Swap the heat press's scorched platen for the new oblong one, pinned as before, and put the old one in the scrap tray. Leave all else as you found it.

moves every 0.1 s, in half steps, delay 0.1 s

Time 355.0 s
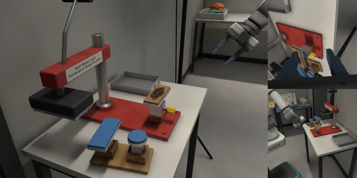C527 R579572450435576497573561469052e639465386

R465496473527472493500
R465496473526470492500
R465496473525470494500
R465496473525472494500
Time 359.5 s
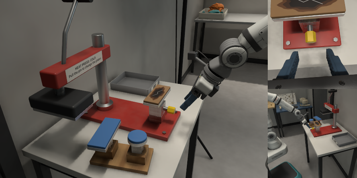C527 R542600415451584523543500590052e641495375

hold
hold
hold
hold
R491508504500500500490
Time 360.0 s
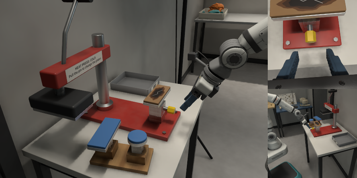C527 R542600415451584523543500590052e641496374

R479518508500502500500
R459534515
R448542521500504500500
R454538519
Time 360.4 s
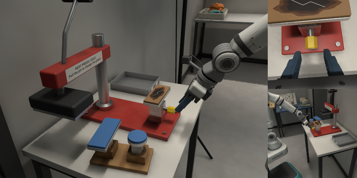C527 R535605418452585524545500590042e631497379

R469526514
R486510508
R495504504
hold
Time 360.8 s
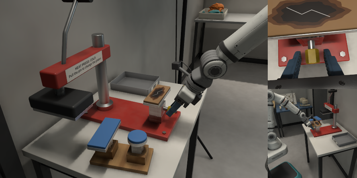C527 R531609420452584524545500589042e625498381

R501500498500500500460
R500500500500500500460
R500500500500500500460
R500500500500500500466
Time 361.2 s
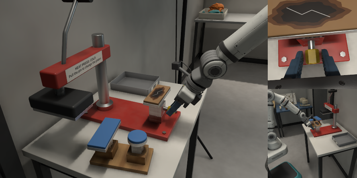C527 R531609420452584524545500589030e625498381

hold
hold
R503500499
R509500496
R519500491
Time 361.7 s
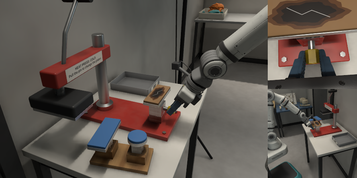C527 R531609420452584524545500589024e625498381

R533500482
R545500478
R555500474
R552500475
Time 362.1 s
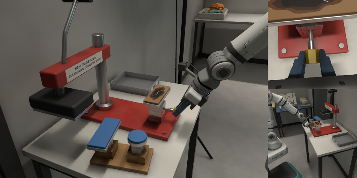C527 R537609417452584524545500589024e630497379

R540500479
R527500486
R514500492
hold
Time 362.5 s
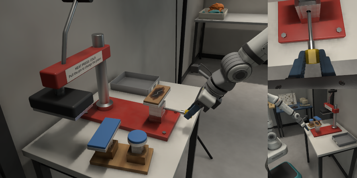C527 R546609413452584524545500589024e638496376

hold
hold
R506500510501500498500
R510502522499500497500
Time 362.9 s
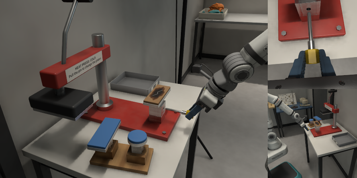C527 R546609412452584524545500589024e639496375

R519506546499500495500
R523508567500500493500
R521514587501500491500
R515518597500500488500
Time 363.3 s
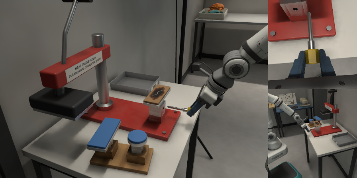C527 R550610422455586523545499589024e635497378

R509522603500500488500
R506526601500500488500
R506540580
R508552553500500496500
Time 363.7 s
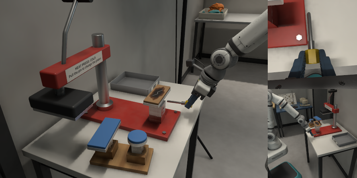C527 R552614440461589523545497589024e628498386

R507548527
R505532512501500498521
R502516501
hold
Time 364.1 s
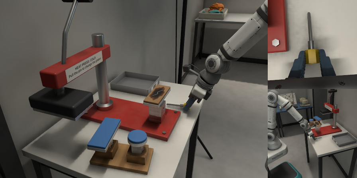C527 R553624448463590523544496589029e620501394

hold
R500500500
hold
hold
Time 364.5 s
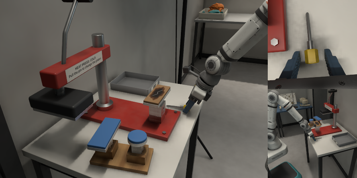C527 R553624447463590523544495589045e620501394

hold
R500486500
R498470499500498500500
R492450498499486502500
R487440495499474502500
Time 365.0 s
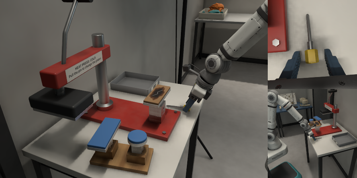C527 R553621447463590523544495590045e622500393

R482442494498466503500
R481452493498462503500
R479462492496460502500
R479462492496460502500
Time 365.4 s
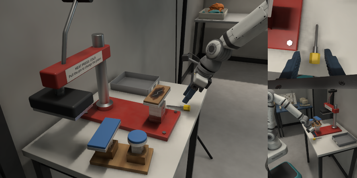C527 R550610446458590513524497597045e627499389

R481462493498460503500
R481462493498458503500
R480464491498458503500
R479466492495460504500
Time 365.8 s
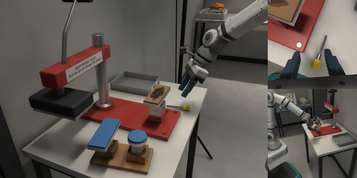C527 R546603444454589499495499600045e627499390

R481468493495460504500
R479468492496460502500
R477470491498460503500
R477474491498460503500
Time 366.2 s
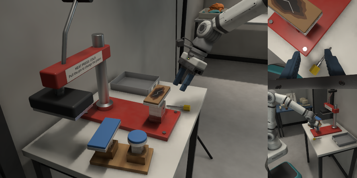C527 R541595443455588482464501593045e623500394

R476476493498460503500
R475478492496458502500
R473480491496458502500
R472482493495460504538
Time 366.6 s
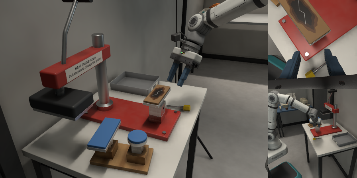C527 R536590441461586469439501579045e618503399

R470484492497460505500
R469488493497460505500
R470492492498462503500
R474496494498466503500
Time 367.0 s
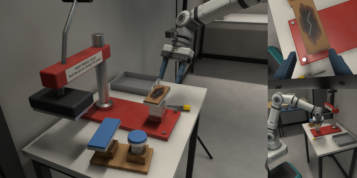C527 R531587440468585458421500562066e612506403

R480496495499476502500
R485498498497484501500
hold
hold
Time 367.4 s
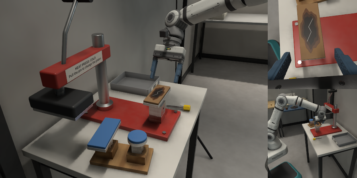C527 R526587438475584451411500545083e606509408

hold
R497506494502500501488
R494514487
R487526471500498500500
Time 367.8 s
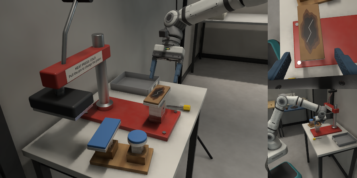C527 R526587438475584451411500545083e606509407

R484536460
R481542454
R481540457
R484530468
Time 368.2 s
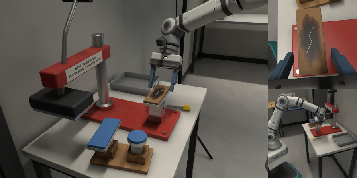C527 R522595430476584451410500544071e603510405

R489520480
R496508491
R500502496
hold
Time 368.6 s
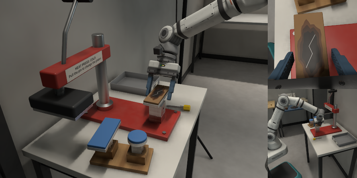C527 R520598426476584451410500544071e602510405

R500500500500500500460
R500500500500500500460
R500500500500500500460
R500498500500500500460
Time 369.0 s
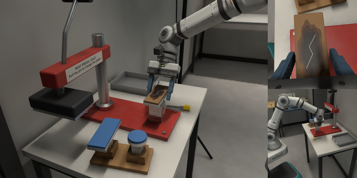C527 R520599426476584451410500544056e602510404

R500498500500500500460
R500498500500500500490
R500496500500500500490
R500486500500500500490
R502472501
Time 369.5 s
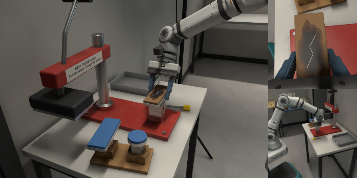C527 R520599426476584451410500544055e602510404

R502452501
R499442502
R499444502
R500458500
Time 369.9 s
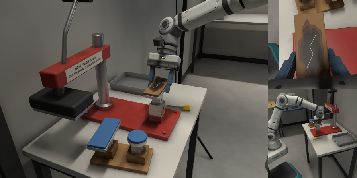C527 R520589426476584451410500544055e604509403

R502478501
hold
hold
hold
R500496500
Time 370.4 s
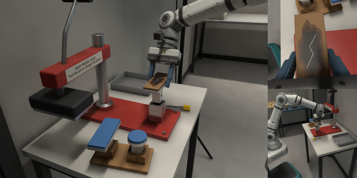C527 R520586426476584451410500544055e605508402

R501490503
R499480506500502500500
R495478525499510502500
R488488549499522502500
